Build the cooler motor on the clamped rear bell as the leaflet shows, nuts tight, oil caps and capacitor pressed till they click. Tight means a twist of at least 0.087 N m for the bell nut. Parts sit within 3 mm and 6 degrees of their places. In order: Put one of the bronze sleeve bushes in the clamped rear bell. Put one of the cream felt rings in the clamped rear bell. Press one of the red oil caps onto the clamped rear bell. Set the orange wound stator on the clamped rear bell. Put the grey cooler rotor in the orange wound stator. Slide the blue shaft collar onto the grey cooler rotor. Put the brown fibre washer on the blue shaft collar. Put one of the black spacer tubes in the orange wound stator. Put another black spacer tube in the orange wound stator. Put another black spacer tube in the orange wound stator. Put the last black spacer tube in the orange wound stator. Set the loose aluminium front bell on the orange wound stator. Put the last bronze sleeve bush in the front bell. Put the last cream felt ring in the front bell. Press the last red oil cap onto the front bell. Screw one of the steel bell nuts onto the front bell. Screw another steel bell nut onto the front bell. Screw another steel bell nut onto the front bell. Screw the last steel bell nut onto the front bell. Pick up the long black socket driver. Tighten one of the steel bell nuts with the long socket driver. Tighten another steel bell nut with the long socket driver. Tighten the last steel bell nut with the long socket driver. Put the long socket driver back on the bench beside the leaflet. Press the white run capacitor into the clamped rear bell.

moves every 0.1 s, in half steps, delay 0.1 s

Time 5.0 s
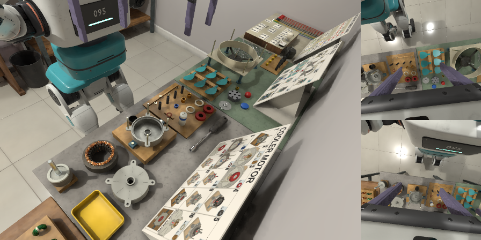C550 R454580395500600500564500577128e411547344 L530594449500600500564500577128e510533521

hold
R500496500 L500496500
R500484500e500484500 L500484500e500484500
R500468500e500466500 L500468500e500466500
R500454500e500456500 L500454500e500456500
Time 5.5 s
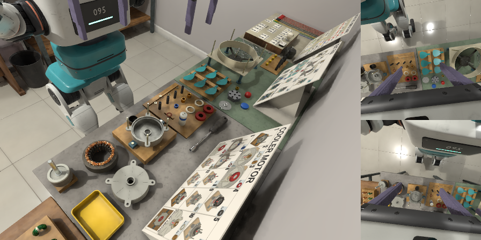C550 R454577395500600500564500577128e411546345 L530591449500600500564500577128e510532521

R500446500e500452503 L499446501e499454499
R500450500e500454503 L500450500e499454499
R500456500e500458500 L500456500e499456499
R500460500e500460500 L500460500e500458500
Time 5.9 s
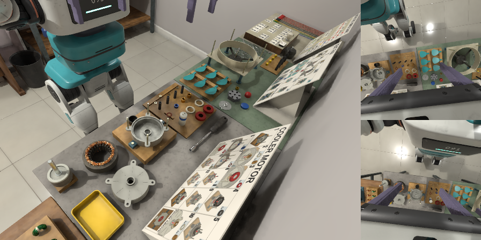C550 R454566395500600500564500577128e411535345 L530580449500600500564500577128e510522521

R500460500e500460500 L500460500e500460500
R500462500e500460500 L500462500e500462500
R500468500e500464497 L500468500e503464500
R500480500e500472494 L500480500e504470502
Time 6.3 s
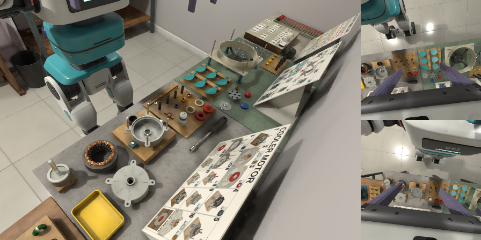C550 R454557395500600500564500577128e411526345 L530571449500600500564500577128e510513521

hold
L500500500
hold
hold
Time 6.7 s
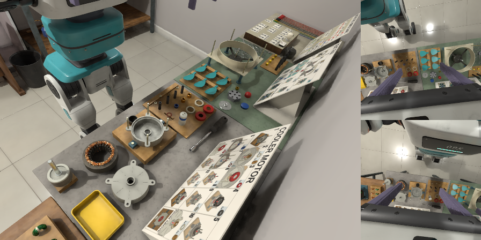C550 R454556395500600500564500577128e411523344 L530570449500600500564500577128e510509521

hold
hold
L503500503500498500500
L505498512500496500500
L509496522499494499500
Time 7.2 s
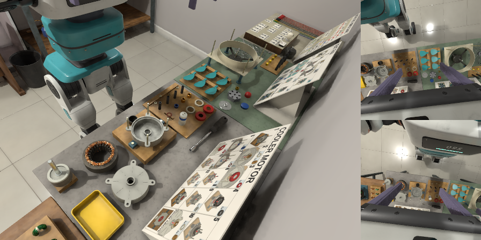C550 R454556395500600500564500577128e411523344 L530570449500600500564500577128e510509521

L513496529499490499500e489504526
L514496536497486500500e486504532
L514496542497484500500e486510540
L515498549497482500500e487516545
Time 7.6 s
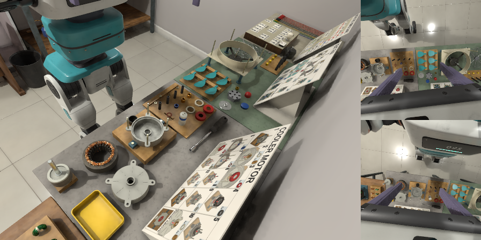C550 R454556395500600500564500577128e411523344 L533569456501600498557501582128e508511527

L513502556497480500500e485522549
L510506558496480501500e484526553
L507510558494480503500e483532556
L505514555494480505500e485540555
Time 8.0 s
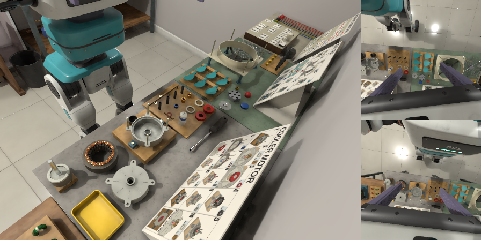C550 R454556395500600500564500577128e411523344 L535570468501600494544505590128e505516538

L499522552493480507500e488546552
L495528548493482510500e491554549
L490532539491486511500e494558544
L486538529491488511500e498564537
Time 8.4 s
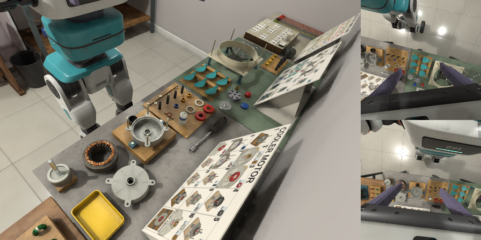C550 R454556395500600500564500577128e411523344 L535574478497599488531512594128e503527550

L481540518492492512500e506568530
L479542506492496512500e512568519
L475542496495498513500e518568511
L471542486495502513500e524566500
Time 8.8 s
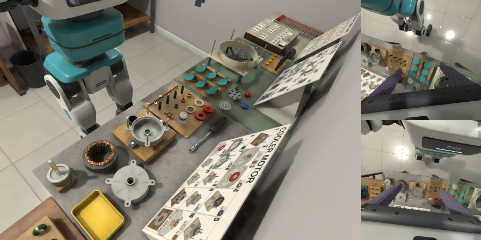C550 R454556395500600500564500577128e411523344 L531584482488597479523523595128e504542557

L470538476495508510500e529564493
L466534469498512507500e536560480
L466530463500514506500e539556472
L468526462500514503500e542552466
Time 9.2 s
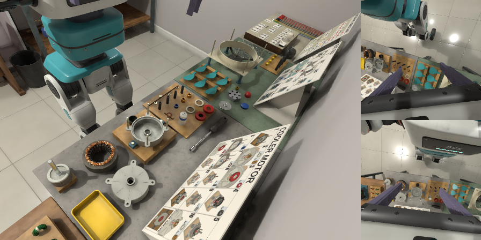C550 R454556395500600500564500577128e411523344 L524592476480596478527527592128e510556556

Re497498500 L469518460501516499500e541538459
L468514462503518497500e541526456
L465510459506522495500e548518445
L470506462506522492500e542506448
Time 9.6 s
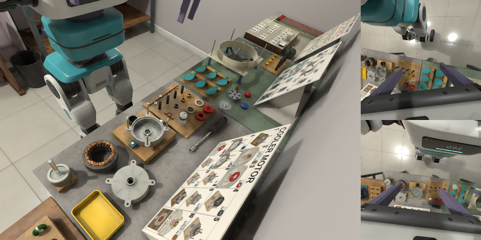C550 R454556395500600500564500577128e411523344 L517596468478596483539525589128e518565547

L477506469506518489500e533496456
L481502477508516488500e530490456
L484500480508516488500e527488456
L487500482506514486500e523486460
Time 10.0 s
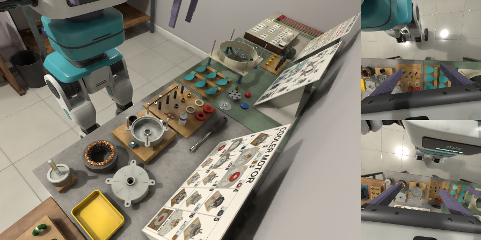C550 R454555395500600500564500577128e411523344 L512597462485598491553516583128e527565536

Re500502500 L488500487506512486500e517484465
L491498490506510489500e514484468
L495498491505508490500e510482472
L497498494505508490500e508484479
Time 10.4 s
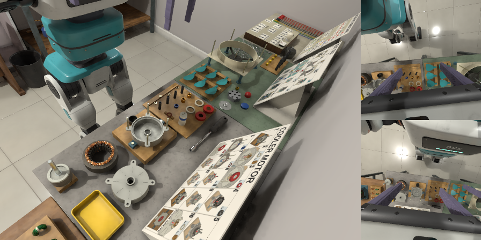C550 R454556395500600500564500577128e411523345 L510597459493600497560507579128e531561527

L499498496503506492500
L497498497503504494500
Le502492496
hold
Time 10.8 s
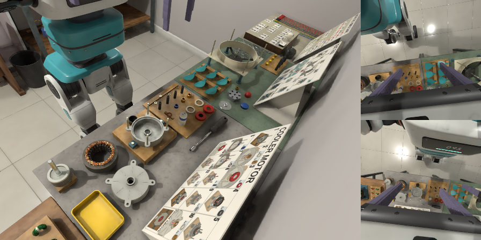C550 R454556395500600500564500577128e411523345 L509596458500600500564500577128e533559523

hold
hold
hold
B502500496
B509500483
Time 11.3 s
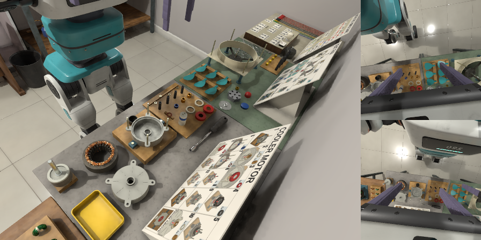C550 R454556395500600500564500577128e411523344 L509596458500600500564500577128e533558523

L500500497 B517499465
B524499451
B527499446
R499500499 L501500499 B524499452
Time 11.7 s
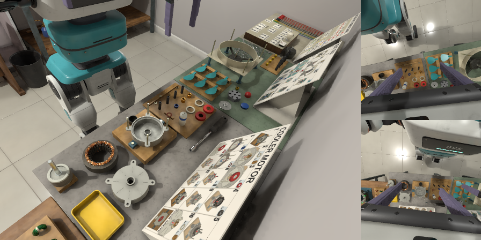C550 R453555389500600500570500572128e405523341 L512596448500600500570500572128e543558507

B516499466
B507500485
R500498506 L497500506499500499500
L500500506
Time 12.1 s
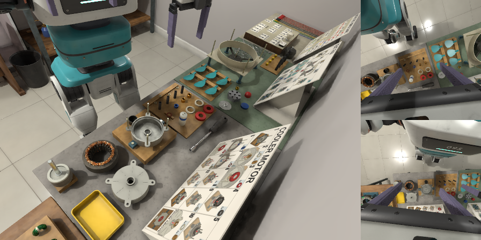C550 R450556377500600500578500562128e398523337 L517597428499600501578500562128e553558487

hold
hold
hold
hold
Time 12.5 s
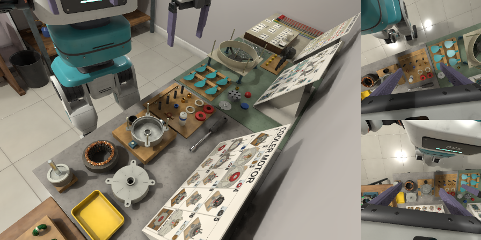C550 R450556378500600500578500562128e398523337 L517597429500600500578500562128e553558488

R498512489e483500496 L502514496500498500460e498498504
R494526473500498500500e465502491 L506532489500498500460e500498508
R488544454500496500500e445504488 L508554482500496500460e500510506
R484558441500494500500e431506487 L511572476500494500500
